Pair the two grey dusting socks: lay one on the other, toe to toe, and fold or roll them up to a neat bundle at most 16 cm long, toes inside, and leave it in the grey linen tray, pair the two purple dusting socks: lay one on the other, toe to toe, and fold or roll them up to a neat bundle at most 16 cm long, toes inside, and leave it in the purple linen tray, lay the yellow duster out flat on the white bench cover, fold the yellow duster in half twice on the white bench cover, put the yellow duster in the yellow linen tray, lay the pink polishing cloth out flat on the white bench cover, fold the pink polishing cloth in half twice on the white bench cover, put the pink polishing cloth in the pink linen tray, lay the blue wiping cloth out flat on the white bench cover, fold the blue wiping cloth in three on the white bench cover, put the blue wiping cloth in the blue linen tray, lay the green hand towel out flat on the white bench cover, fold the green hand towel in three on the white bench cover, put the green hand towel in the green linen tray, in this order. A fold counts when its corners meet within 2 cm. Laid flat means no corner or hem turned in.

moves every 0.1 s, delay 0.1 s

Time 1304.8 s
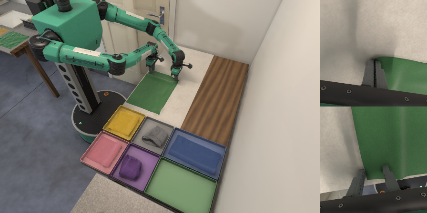C551 R487755540498600496458496409031e441675466 L534754517500600500457500410002e489695598

R497500496499500500494
R497500496498500501500
R497500497
R498500497
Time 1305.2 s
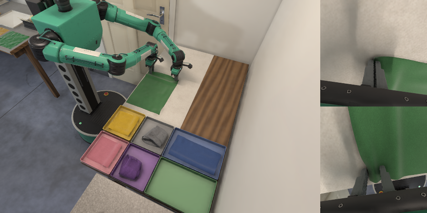C551 R487755539498600495458494409026e441674465 L534754517500600500457500410002e489695598

hold
hold
hold
R498500497499501500493
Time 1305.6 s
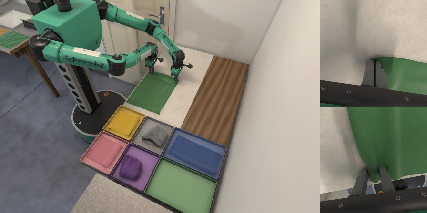C551 R487755539497600495458494409025e441674465 L534754517500600500457500410002e489695598

R498500496499501500490
R498500496499500500494
R498500496500500500492
R498499496500500500496
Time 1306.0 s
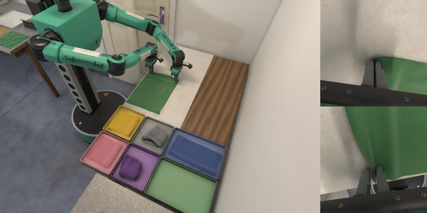C551 R486755537497600494458493410006e441674464 L534754517500600500457500410002e489695598

R498499497501500500495
R497500497
R497500496
hold
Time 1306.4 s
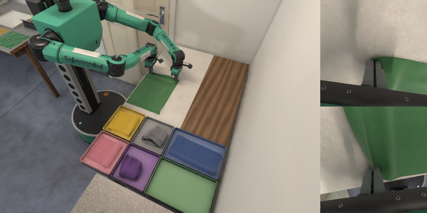C551 R486755536497600495458494410002e440674462 L534754517500600500457500410002e489695598

hold
hold
R499494500501500499500 L498494498
R498487500502500499500 L497486497
R497481499504500498500 L495479494
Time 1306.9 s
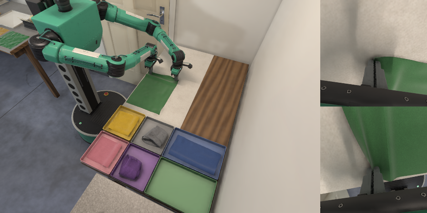C551 R486753536498600496457495410002e440673460 L534753516500600500457500410002e490694598

R496479497504500498500 L493476493
R495479493503500499500e499488485 L493477490e505490492
R494481491 L493479488
R495485490 L494484488
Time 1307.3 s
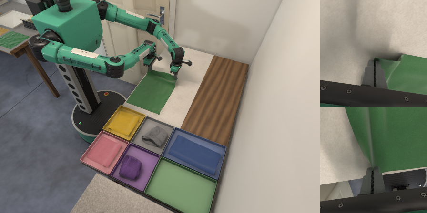C551 R484746534500600500457500410002e440670455 L532745514500600500457500410002e491692597

R495489491 L494488489
R497493494 L496493493
hold
L499499500
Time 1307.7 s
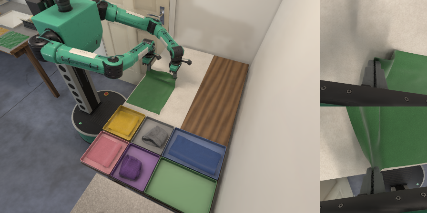C551 R483741531500600500457500410002e440667451 L530740509500600500457500410002e492690594

hold
hold
hold
R497496495 L497495496
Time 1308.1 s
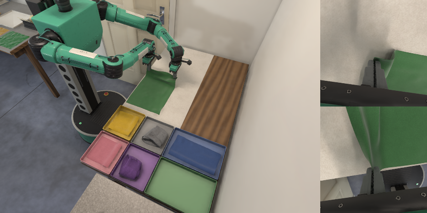C551 R483741531499600500457500410002e440667451 L530740509500600500457500410002e492690594

R495492491 L494492492
R494489488 L493489488
R493489487 L492488485
R492490485501500499500 L491488482502500500500
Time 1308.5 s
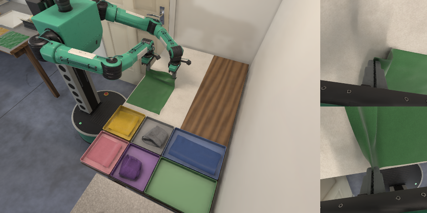C551 R482738527500600500458500409002e439665448 L528738506500600500457500410002e492689592

R491491483503500498500 L490490480503500499500
R489493481505500498500 L489493478504500498500
R488495480506500498500e487499469 L489496476505500497500
R488498479507500497500 L489498476507500496500
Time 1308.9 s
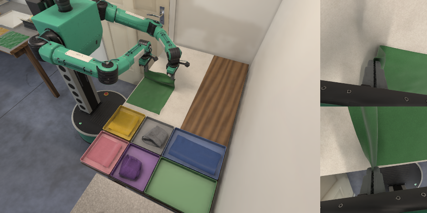C551 R478735520502600505458505410002e435664438 L524734497502600504457505410002e493688584

R489501479508500496500 L489500478509500495500
R489504480509500496500 L488502480510500495500
R489506482510500496500 L488505481509500495500
R490506484509500496500 L490506483508500495500
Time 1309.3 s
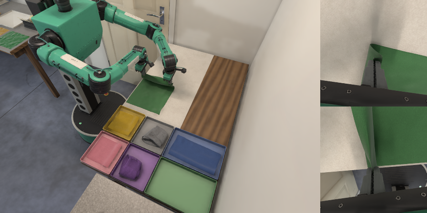C551 R474736512508598517458518411002e428666424 L520735488508598517458519411002e492686570

R491507486508500496500 L492507484508500496500
R494507488507500496500 L493506487507500497500e493495471
R495506490506500497500 L494505489506500497500
R496503494 L497502494
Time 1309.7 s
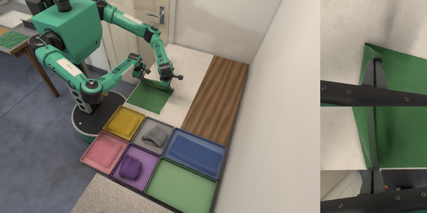C551 R471739506513595528460531414002e419671412 L517738482513595528459531414002e489685558

L498500499501500499500
R499499501500500500500
hold
hold
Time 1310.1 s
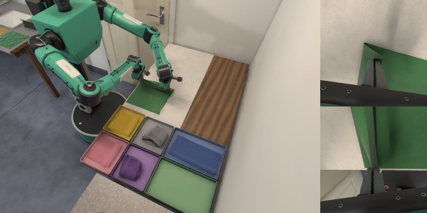C551 R470740505514595529460532414002e416672410 L517739481514594530460533415002e488684556

L499499500
R500500501
L500499501
R500500502
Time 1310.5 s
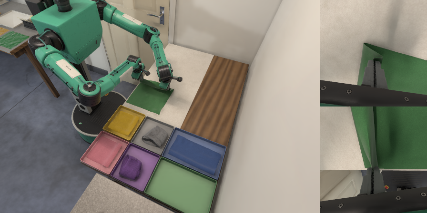C551 R471740505514595529460532414002e416672410 L517739481514594530460533415002e488684555

hold
hold
hold
R501495504497500501500 L501496505497500501500
R503491509494500503500 L504492511494500503500
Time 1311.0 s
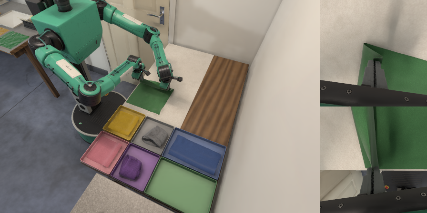C551 R471740505514595529460532414002e418672411 L517739481514595529459533415002e488684557

R506488515491500504500 L506490516491500504500
R508488518490500505500e526482530 L507489519490500505500
R509490521489500505500 L509490523489500505500
R511492525489500505500 L511492527489500506500
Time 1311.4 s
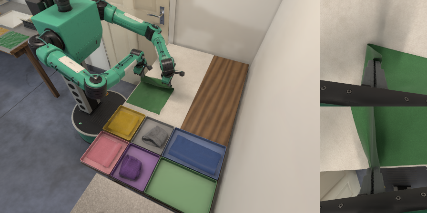C551 R473736510508598519458520411002e425667419 L520735486509598519458521412002e491685566

R512496528490500504500 L513497530490500505500
R513501529491500504500 L514500531491500504500e502503538
R512506525494500503500 L512505529494500503500e500503532
R509509521496500501500 L509509524496500502500e499504524
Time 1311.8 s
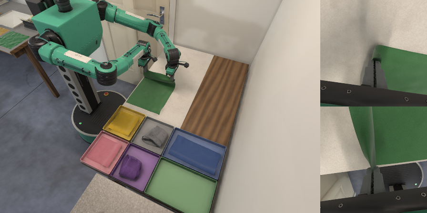C551 R479735521501600504457504410002e435663438 L525734498502600504457505410002e493687584

R506512514498500500500 L506513516498500501500
R503512509 L504514511
R502512506 L503513508
R501510504 L501510505
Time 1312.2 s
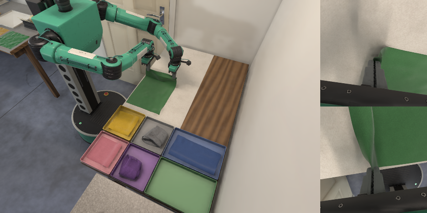C551 R482740528500600500457500410002e439666448 L529739506500600500457500410002e492689592

R500505502 L500505503
R499501501 L499501501
hold
L498499499
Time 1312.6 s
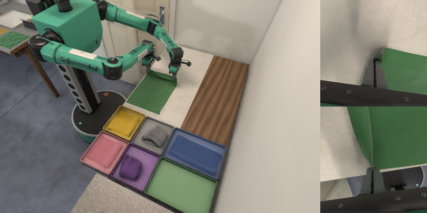C551 R483743530500600500457500409002e439668449 L529742508500600500457501410002e491690593

R499499499
hold
hold
R499498499
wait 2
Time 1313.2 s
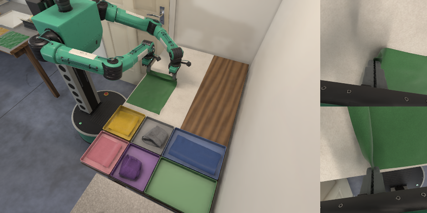C551 R483743529500600500457500409002e439668449 L529742508500600500457501410002e491690593

hold
R497497496 L497496496
R495495492 L495494492
R493493489 L494491488
R492492488 L493490486
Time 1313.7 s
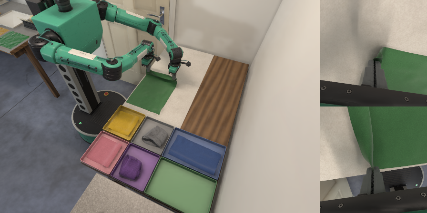C551 R482742527500600500458500409002e438667447 L528741506500600500457501410002e492690592

R492492485501500500500e495494484 L492490484501500500500
R492494484502500499500e493495480 L491493483502500499500
R491496483504500498500e491498476 L490495481504500498500
R490498483505500498500 L490497481506500497500
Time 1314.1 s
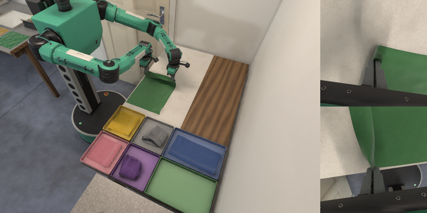C551 R478739521502600504458504410002e435665438 L525738498501600504457504410002e492689584

R490498482507500497500 L490498481507500496500
R490499483509500496500 L491499482508500495500
R490501484510500496500 L491502483509500495500
R491503485509500496500 L491503484509500496500
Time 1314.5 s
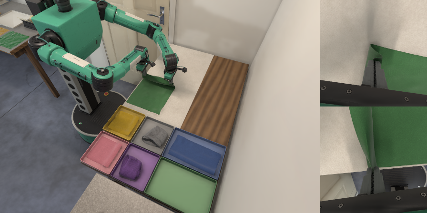C551 R475739514506599514458515410002e430666428 L522738492507599513458515411002e492688575

R492504486509500496500 L491505485509500496500
R494505488508500496500 L492504487508500496500
R495504490507500496500 L493504488507500496500
R495504493506500497500 L495503491506500497500
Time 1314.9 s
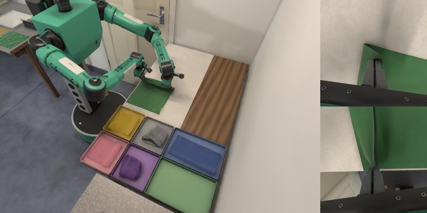C551 R472741508512596526459529413002e420672414 L519740485512596527459529414002e489686561

R496502496504500498500 L497501495504500498500
R498500499
hold
hold
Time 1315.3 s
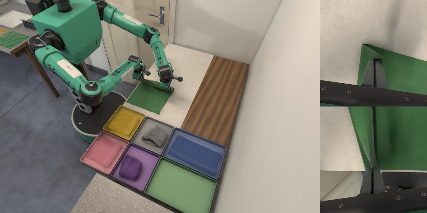C551 R472742507514594530460533415002e418673412 L518741483514594530460533415002e488686558

hold
hold
R499500501
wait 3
R498501498502500499500 L497501497502500499500
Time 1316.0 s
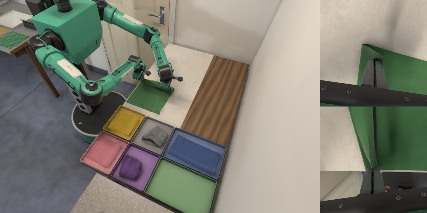C551 R472742507514594530460533414002e418673412 L518741483514594530460533415002e488686558

R497502495504500498500 L495503494504500498500
R496504493507500497500 L494505490506500496500
R495506492508500496500e483509485 L495506489507500496500
R495508492508500496500e481510485 L495508489508500496500e488497471
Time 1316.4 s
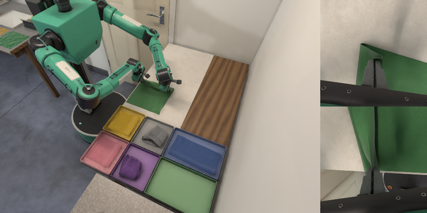C551 R470744504517591538461541418002e412677407 L516743480517591537461541417002e485686550

R495509492507500496500 L495509491508500496500
R496509493507500497500 L495510492507501496500
R496510494506500497500 L495511492506501497500
R498508495505500497500 L496509494505500497500
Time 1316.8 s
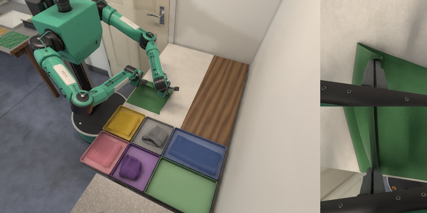C551 R469748501521586546464551422002e405681402 L515748476522586546463551423002e480686540

R497507497504500498500 L497507496504500498500
R498503499 L498503498
R499501501501500499500
hold
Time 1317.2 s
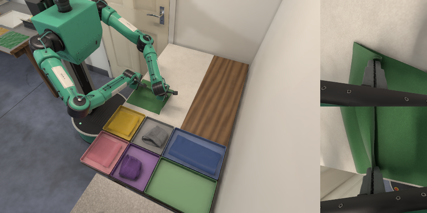C551 R468750500523584549464554424002e402684400 L514750474523584550464555425002e477687536

hold
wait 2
L500499502
R500499502
hold
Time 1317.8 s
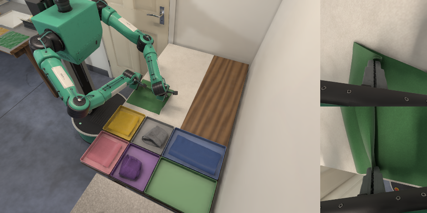C551 R468750500523584550465555424002e402684400 L514750474523584549464555424002e477687536

L499499502
hold
R499499501
hold
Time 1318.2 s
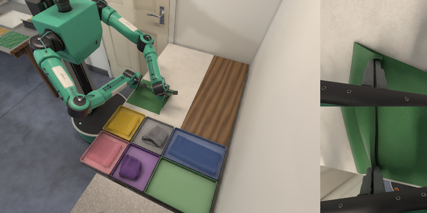C551 R469750500523584550465555424002e402684400 L514750475523584549464555424002e478687536

R500496502498500501500 L500496503499500500500
R502492505496500502500 L502490506496500501500
R504489509494500503500 L504485510494500503500
R504488512493500504500 L504483512493500504500
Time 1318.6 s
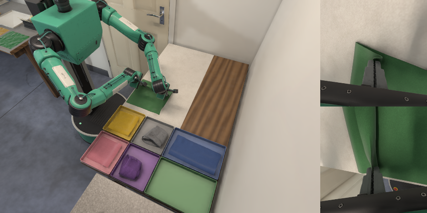C551 R469747502521587545463550422002e406681402 L515747476522587545463550422002e481686542

R504486512492500504500 L504482513492500504500
R503484512491500504500 L505481514491499504500
R504483514489500504500 L506480516490499505500
R506483516488500505500 L507480518489500506500e514495534
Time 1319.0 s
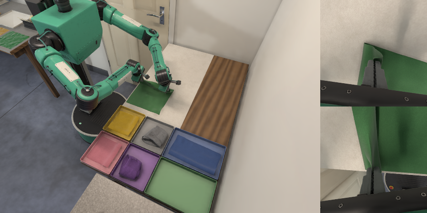C551 R471741507516593534461537416002e416675410 L517740482516593534460537416002e487685554

R508484519487500506500 L508481521488500506500e514496539
R510486521487500507500e533478539 L510482523487500506500
R510490523487500506500 L511487526487500506500
R511492524488500505500 L513490529487500506500
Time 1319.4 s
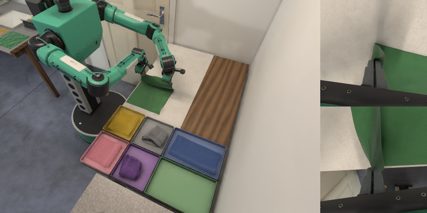C551 R475736514508598518458520411002e426668421 L521733490509598519458521412002e492684567

R511498525488500505500 L514496532488500506500
R512502526489500505500 L514499532489500506500
R511505525490500505500 L513504531490500505500
R509506522492500503500 L511508527490500505500
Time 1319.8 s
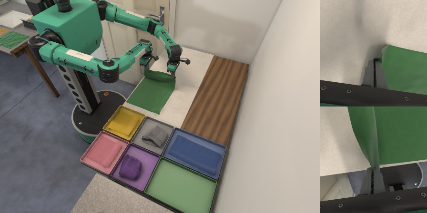C551 R480736525500600502458502409002e436664440 L527732503501600501457502410002e493686587

R507507518494500502500 L510510523491500504500
R506508515495500502500e507502530 L508511520492500504500
R505509512496500502500 L507512517493500503500
R505509511497500501500 L506512514494500503500e495505516
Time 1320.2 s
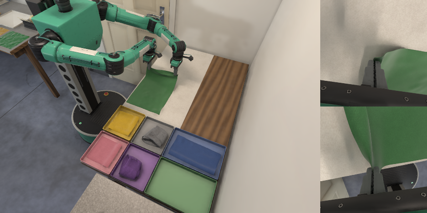C551 R484740532496600493458492410002e441664455 L531737513495599489457488410002e491690600

R504509509497500501500 L504511511495500502500
R502508507 L504510508495499502500
R501507506498500500500 L503509507495499502500
R501506504498500500500 L503508505496500502500
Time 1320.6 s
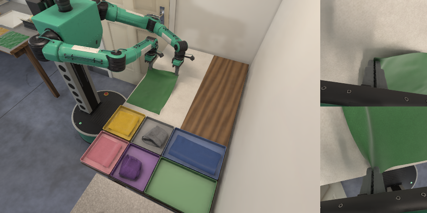C551 R486744536494599489458488410002e442667465 L534742517491598480459478412002e489693607

R501505503 L501505504
L500502501499500500500
R499499499500500500500
R498498499
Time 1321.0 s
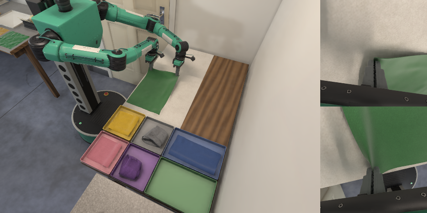C551 R486746537494599488458486410002e442668467 L535744518490597478459476412002e488694608

L498498500
hold
hold
R498499499
hold
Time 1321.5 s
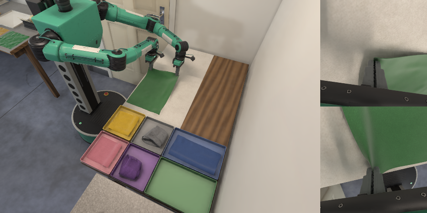C551 R486746537494599488458486410002e442668467 L535744519490597478459476412002e488694608

hold
R499499499
R499499498 L499498499
R497496496 L497496495502500499500
R496492494501500500500 L495493490504500498500
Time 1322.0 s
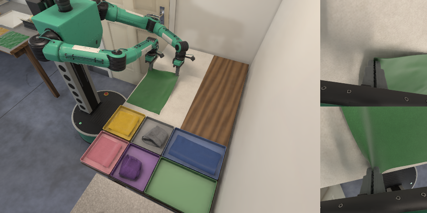C551 R486746536494599488458486410002e442668466 L535744518490597479459476412002e488694608

R495489492502500499500 L493490486506500497500
R494488491502500499500 L492489485507500497500
R493488489502500499500 L492488483507500497500
R493489487503500499500 L492489483508500496500
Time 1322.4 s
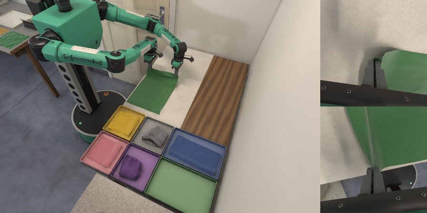C551 R484741533496599490458489410002e441665459 L532740512494599488458487410002e490691600

R491492484506500498500 L491490482509500496500
R489495483508500496500 L490492480509500496500
R489496481509500496500e488501461 L490494480509500495500
R490497481510500496500e486502461 L489496480510500495500
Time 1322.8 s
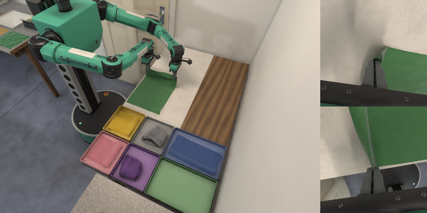C551 R481739526501600501458501409002e438664444 L528737504500600501457501410002e492689589

R490498482510500496500 L489497481510500495500
R490499483510500496500 L490499481510500495500
R491499484510500495500 L490499481509500495500
R491500484510500495500 L490500482509500495500
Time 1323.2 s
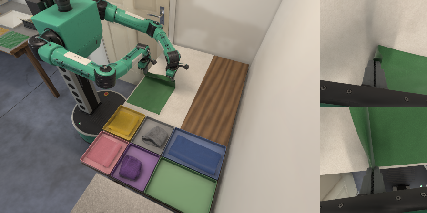C551 R477738518507599515458517411002e431667429 L524736496507599515458517411002e492686576

R491501485509500496500 L491501483509500495500
R492502486508500496500 L492502484508500496500
R493503487508500496500 L492503486508501496500
R493505489507500497500 L492505487507501496500
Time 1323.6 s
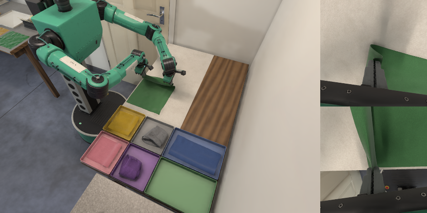C551 R474739512513595527459530414002e423671417 L521738489513595527459530414002e490685565

R494505490506500497500 L493505488506500496500
R494504492506500497500e486506485 L494505489505500497500
R495504492505500498500e487506486 L496505491505500497500
R496503494504500498500e489506489 L496504493504500498500e495497482
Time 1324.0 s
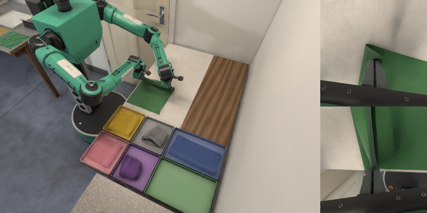C551 R472741508516592535461539416002e417674410 L519740484517592535461539417002e488685556

R497502497
hold
hold
hold
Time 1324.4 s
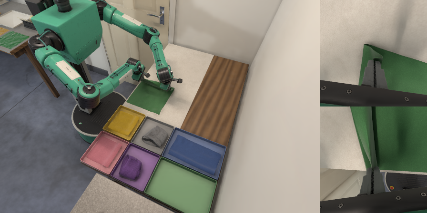C551 R472742507518591537461541417002e415675409 L518741483517591537461541417002e487684554

hold
hold
hold
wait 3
R497502498502500499500 L499503499502500499500
